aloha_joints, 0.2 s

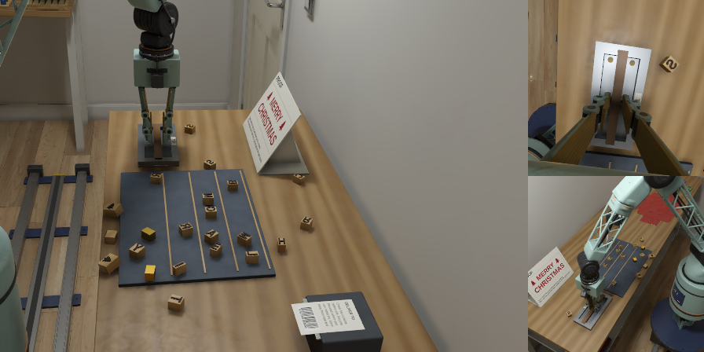R joints 0 32 117 0 30 -40, 690 2 36, 0 0 -100, 65 -76 0, 27. Torso joints 6. Base. Camera -504 -966 820, 77 40 -51, 50 -86 7
[-0.003, 0.566, 2.049, 0.003, 0.531, -0.702, 0.15, 0.006, 0.000, 0.000, 0.000]

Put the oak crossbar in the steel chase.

[-0.001, 0.562, 2.050, 0.010, 0.530, -0.708, 0.19, 0.006, 0.000, 0.000, 0.000]
